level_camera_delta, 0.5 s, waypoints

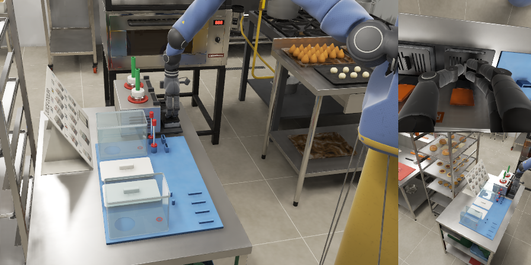R -75 925 1719, 0 100 -1, 29 -1 -96, 3, tips 0 -13 176, 15 13 177, -15 13 178. Base. Camera 1000, 3 51 86, 100 -6 0

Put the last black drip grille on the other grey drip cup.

R501503501500500500497t500511496i500492497m500491496 B500500500
